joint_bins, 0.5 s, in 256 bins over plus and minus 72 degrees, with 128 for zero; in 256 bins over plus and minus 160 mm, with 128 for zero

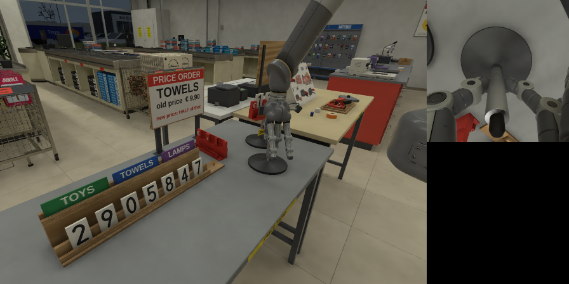R joints 9 50 12 102 -28 34 -157, 599 -1 919, 0 0 -100, -95 30 0, 17, tips 0 -23 175, 30 107 171, 0 17 176, -30 107 171. Torso joints 917. Base. Camera -7 539 1289, 82 -39 -43, -42 -91 2

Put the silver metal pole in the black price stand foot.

128 130 128 127 128 127 129 4 128 128 128 128 128 128 128 128 128 128 128 128 128 128 128 128
